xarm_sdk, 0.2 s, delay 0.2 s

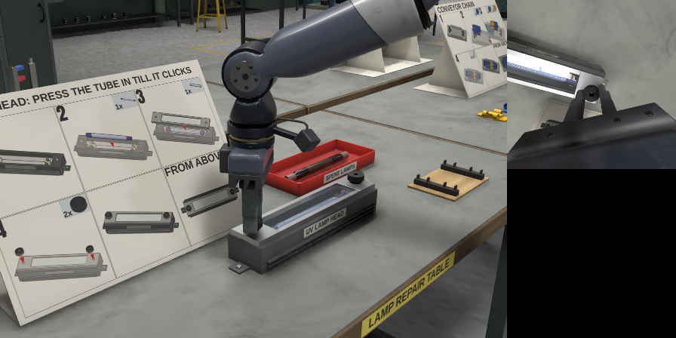R 605 -77 923, 0 0 -100, 10 99 0, 28. Base. Camera 548 700 1316, 7 -93 -37, -100 -7 0
arm.set_servo_cartesian([604.8, -77.4, 923.4, 180.0, -0.2, 174.0])
arm.set_gripper_position(218)
base.move(0.0, 0.0, 0.0)

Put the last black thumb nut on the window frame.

arm.set_servo_cartesian([605.5, -77.3, 921.8, 180.0, -0.2, 124.0])
arm.set_gripper_position(2)
base.move(0.1, 0.0, 0.0)
